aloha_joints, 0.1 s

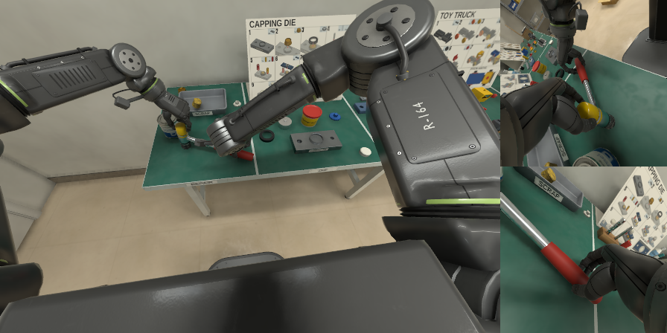R joints 109 9 -125 110 64 -74 128, 485 -12 29, 1 0 -100, 94 -35 1, 22, tips 13 21 104, 20 56 105, 5 55 105, -9 36 47, -18 35 42. L joints 101 40 -106 82 124 -69 -71, 546 158 99, 9 15 -98, 22 96 17, 17, tips 14 -19 104, 12 -59 105, 5 -37 53, -8 -34 48, -18 -34 43. Torso joints 575. Base. Camera 123 -8 483, 54 -7 -84, -13 -99 0
[1.762, 0.692, -1.854, 1.423, 2.169, -1.196, -1.233, 0.21, 0.014, -0.019, 0.104, 0.012, -0.059, 0.105, 0.005, -0.037, 0.053, -0.008, -0.034, 0.048, -0.018, -0.034, 0.043, 1.900, 0.150, -2.173, 1.912, 1.112, -1.299, 2.242, 0.27, 0.013, 0.021, 0.104, 0.020, 0.056, 0.105, 0.005, 0.055, 0.105, -0.009, 0.036, 0.047, -0.018, 0.035, 0.042, 0.575, 0.000, 0.000, 0.000]

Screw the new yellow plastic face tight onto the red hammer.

[1.760, 0.684, -1.851, 1.413, 2.173, -1.211, -1.247, 0.02, 0.013, -0.030, 0.102, 0.015, -0.046, 0.102, 0.005, -0.037, 0.053, -0.008, -0.034, 0.048, -0.018, -0.034, 0.043, 1.895, 0.149, -2.176, 1.909, 1.110, -1.297, 2.242, 0.09, 0.015, 0.039, 0.099, 0.019, 0.047, 0.102, 0.004, 0.048, 0.102, -0.009, 0.036, 0.047, -0.018, 0.035, 0.042, 0.575, 0.000, 0.000, 0.000]
